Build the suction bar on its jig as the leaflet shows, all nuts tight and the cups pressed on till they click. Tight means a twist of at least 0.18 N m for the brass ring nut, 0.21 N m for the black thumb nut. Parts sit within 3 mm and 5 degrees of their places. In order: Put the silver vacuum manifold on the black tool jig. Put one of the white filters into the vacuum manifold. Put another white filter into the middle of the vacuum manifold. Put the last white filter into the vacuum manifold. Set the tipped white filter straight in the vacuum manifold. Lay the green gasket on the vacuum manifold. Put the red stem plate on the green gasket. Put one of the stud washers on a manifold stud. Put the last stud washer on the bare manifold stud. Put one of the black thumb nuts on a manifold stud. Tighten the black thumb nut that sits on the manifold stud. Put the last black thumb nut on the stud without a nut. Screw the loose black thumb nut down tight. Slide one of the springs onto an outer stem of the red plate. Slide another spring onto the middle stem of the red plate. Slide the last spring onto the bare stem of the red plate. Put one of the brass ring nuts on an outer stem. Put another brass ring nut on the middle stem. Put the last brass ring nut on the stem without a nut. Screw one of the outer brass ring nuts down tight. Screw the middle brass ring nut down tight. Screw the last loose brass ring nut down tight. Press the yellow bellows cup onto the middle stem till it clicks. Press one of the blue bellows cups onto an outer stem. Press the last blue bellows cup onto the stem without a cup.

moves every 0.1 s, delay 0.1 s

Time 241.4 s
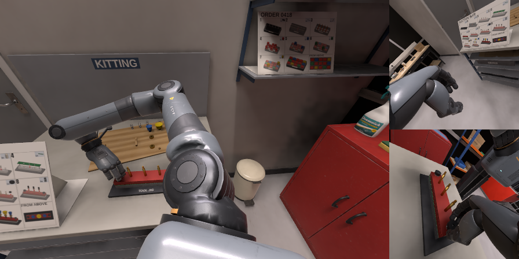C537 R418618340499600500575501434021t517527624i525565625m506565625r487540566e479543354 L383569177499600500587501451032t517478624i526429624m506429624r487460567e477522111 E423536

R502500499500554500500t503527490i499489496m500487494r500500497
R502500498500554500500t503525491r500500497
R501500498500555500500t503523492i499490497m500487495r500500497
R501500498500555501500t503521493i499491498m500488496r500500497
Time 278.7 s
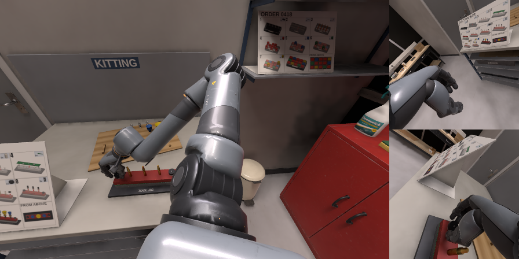C537 R417618339499600500403499523024t517526623i525566625m506566625r487540567e518525350 L383568177499600500587501451032t517478624i526429624m506429624r487460567e477522111 E423536

Rt503530488i499488495m500487493r500500497
Rt505538483i499482494m500482492
R499500500500512500500t504536483m500482492r500500497
R498500501500534500500t504536483i499482493m500480491r500500497
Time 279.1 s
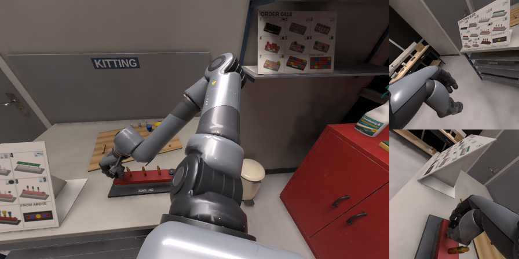C537 R418619339499600500403499523017t518530623i525563624m506565624r487540564e518525350 L383568177499600500587501451032t517478624i526429624m506429624r487460567e477522111 E423536

R498499502500550500500
R499499503500555500500t505532486i499486495m500481492r500500497
R501499503501543499500t509529488i499491497m500482492e471529512
R502499503501521499500t513531487m500479491r500501497 L501500501
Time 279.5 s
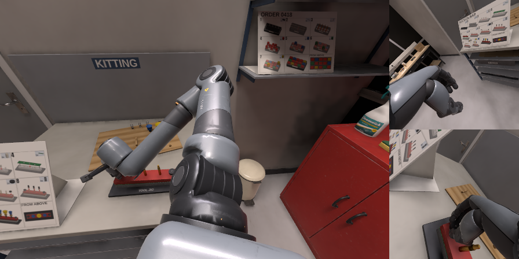C537 R417619338498600499442500582015t508531622i524557622m506568625r487540560e508538356 L383569177499600500587501451032t517478624i526429624m506429624r487460567e477522112 E423536

Rt515532486m500477490
R504499503t516531488i500495498m500478491r500501498
R503499503t516529489m500479491r500501499
Rt508515496i500497499m500489496
